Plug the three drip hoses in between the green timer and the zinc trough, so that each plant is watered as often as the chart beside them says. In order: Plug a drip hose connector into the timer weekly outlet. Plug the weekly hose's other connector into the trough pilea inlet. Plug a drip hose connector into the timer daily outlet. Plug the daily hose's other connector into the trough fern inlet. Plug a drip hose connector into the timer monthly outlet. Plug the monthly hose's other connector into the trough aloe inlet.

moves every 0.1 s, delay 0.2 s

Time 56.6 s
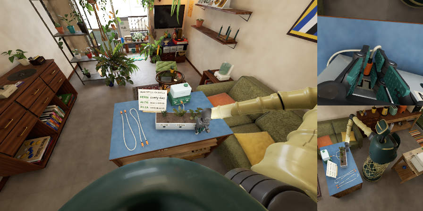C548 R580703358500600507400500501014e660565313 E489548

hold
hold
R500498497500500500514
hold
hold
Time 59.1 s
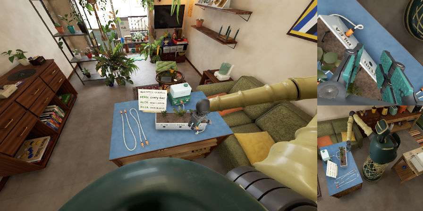C548 R561672350501599512422508438037e656550314 E489548

R480505497500481499500e478492523
R481506496500481499500e478493522
R481506496500482499500e477493522
R481505497500482498504e476493522
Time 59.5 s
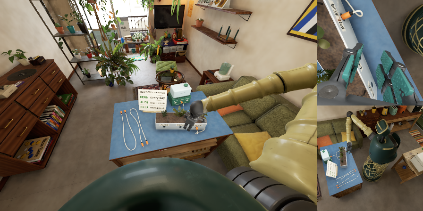C548 R552675349500599511443510418038e646546325 E489548

R481505498500481499500
R481505497500481499500
R482505497501482499500
R482505497501482499503
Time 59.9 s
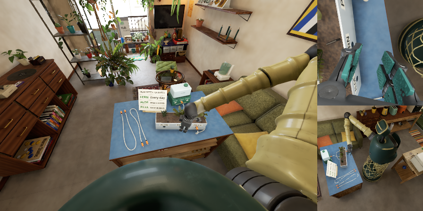C548 R544677348499599511470511405042e636542335 E489548

R483505497501482499500
R483505498502482499500e477499516
R483505497502482499500e478500515
R483505497502482499500e478500514
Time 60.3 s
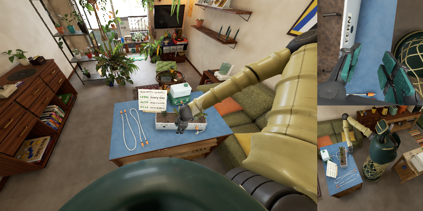C548 R536680347498599512497512401045e624540343 E489548

R483505498503482499500e478500513
R482505497503482499504e475500514
R482505497503482498500e474500514
R483505497503482498500e476500513
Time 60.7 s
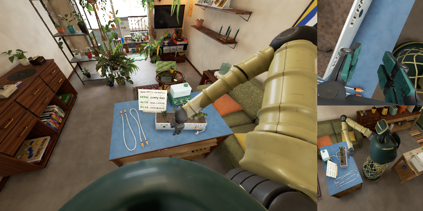C548 R528682346496599515525516404045e614540350 E489548

R483505497504483499497e477501512
R483505497504483499500e477502511
R484506497504483499500
R483505498504483499500
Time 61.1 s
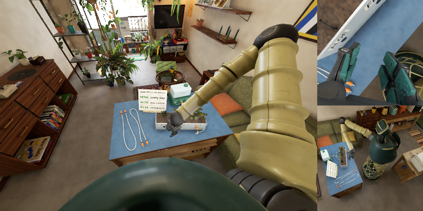C548 R521685345494598519550519416047e602540356 E489548

R483505498505483499500
R483505498505483499500
R483504498506483499500
R483504498505484498500
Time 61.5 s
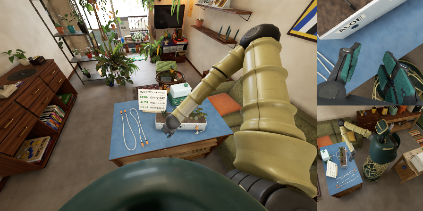C548 R513687344491597523571523433046e592541360 E488548

R482505497503483497500
R480506497502482497500
R480506496502481496500
R481507496501481496500
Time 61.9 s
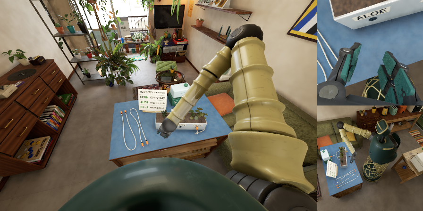C548 R505689343487595527586524456046e579541364 E488548

R481507496500482496500
R481506497499482495500
R480505497498482495500
R480505496497483495500
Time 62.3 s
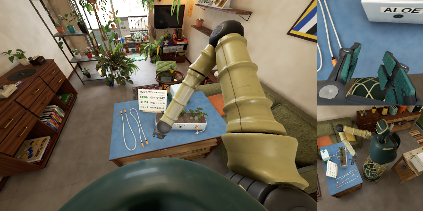C548 R497692341485596525597519483046e561538366 E489548

R480505497496483495500
R480505496496482495500
R480506497497482495500
R480506497497483495500
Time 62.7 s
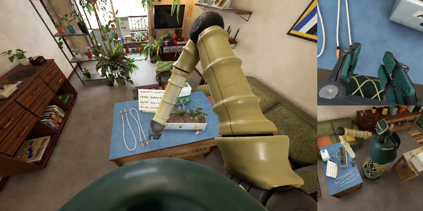C548 R488695340487598517599511509046e539532363 E489548

R480506496498484496500
R482505497499487498500
R486504498500491499500
R491503499500495499500
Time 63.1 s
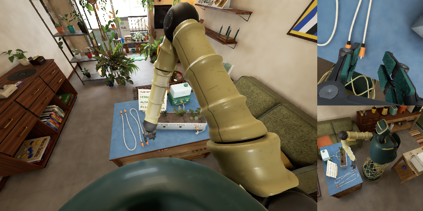C548 R479698338491599510594505535046e515527356 E489548

R496502499500498500500
hold
hold
hold
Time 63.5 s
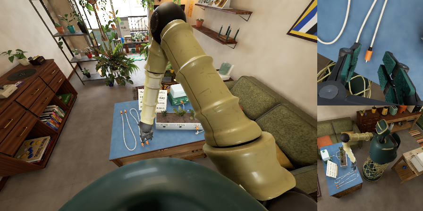C548 R475699338491599509590504543046e507527353 E488548

R498506502497500497491
R496512505495500495500
R495509504496500497500e473502488
Re500503502
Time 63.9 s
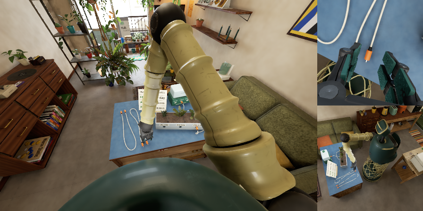C548 R475701338493599507590504543046e502527351 E489548

Re514503509
Re518505511
Re520506512
Re522507513
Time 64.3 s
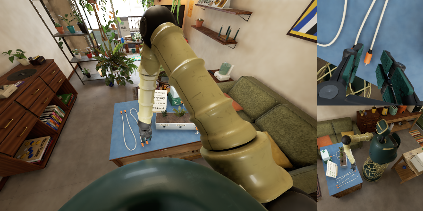C548 R474703339495600503590503543037e499528350 E489548

Re523508513
Re525510514
Re529512515
Re530513515
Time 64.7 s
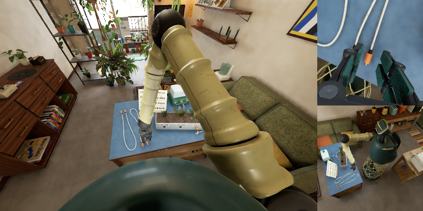C548 R474703339495600503590503543037e508531355 E489548

Re532515515
R499504502498500498491e520515511
R498512504494501495500e495512503
R496516505493501494500e476507496
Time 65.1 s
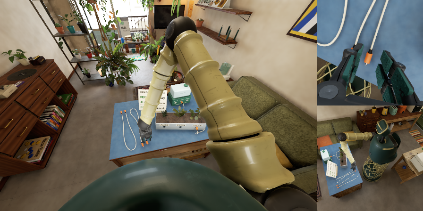C548 R474703339495600504590503543037e521536362 E489548

R495516503494500496500e479508497
R498514502497500498500
R501514502499500499500
R500512501
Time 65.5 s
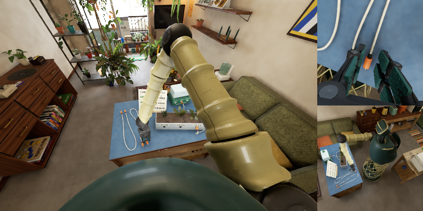C548 R473709341502600494591500542028e516541362 E489548

R499507499
R499503500
R500502500
hold
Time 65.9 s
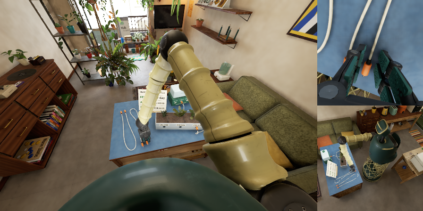C548 R473714341503600493591500542028e513545363 E488548

R500502500
R500502500500500500490
R500502500500500500490
R500502500500500500476
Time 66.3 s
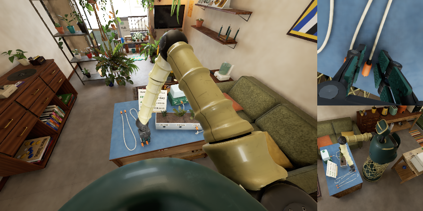C548 R473714341503600494591500542028e513545363 E489548

hold
hold
hold
hold
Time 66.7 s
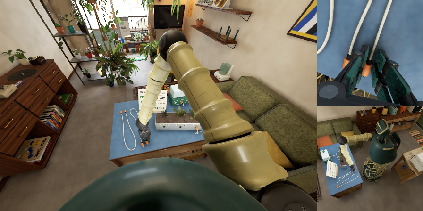C548 R473714341503600494591500542018e513545362 E489548

hold
hold
hold
hold
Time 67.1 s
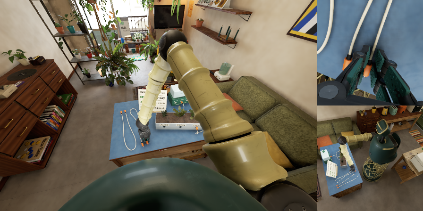C548 R472714341503600494591500542014e513545363 E489548

hold
R500491500
R500480501500502500500
R500473502503508501500e504473492
R500472503506512503500e501470489
R500474506508513506500e517478496
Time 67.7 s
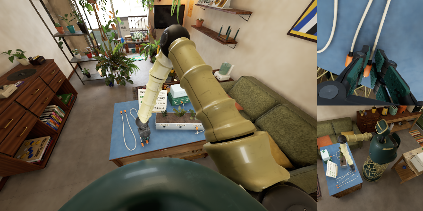C548 R473708342502600495592500539014e514541362 E489548

R500477509509514508500e539491507
R501480511510514509500e553503514
R501482514510513509500e558511515
R500483516509513509500
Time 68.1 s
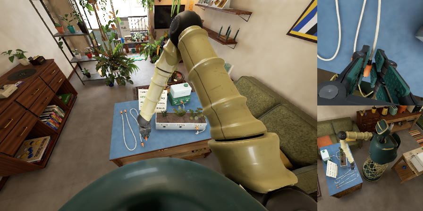C548 R473698344495600506597504522014e523532361 E489548

R501483518508514509500
R502483522506516508500
R503484524503517507500
R502484524500518506500
